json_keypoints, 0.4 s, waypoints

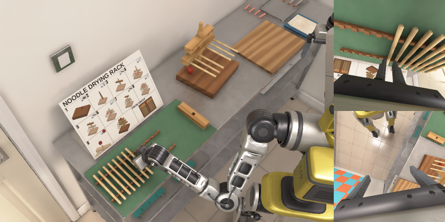R 340 29 445, 0 0 -100, 0 100 0, 110. L 35 645 62, 33 47 -82, -82 57 0, 17. Base. Camera -570 427 1253, 58 10 -81, 17 -99 0
{"right": {"points": [340.1, 28.7, 564.8, 340.1, -36.3, 444.8, 340.1, 93.7, 444.9]}, "left": {"points": [-4.9, 588.3, 159.9, 19.5, 655.6, 61.9, 49.8, 634.7, 62.0]}, "base": [0.0, 0.0, 0.000]}

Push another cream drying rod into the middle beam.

{"left": {"points": [-5.1, 588.7, 127.5, 18.5, 655.8, 29.1, 48.7, 634.9, 28.9]}}
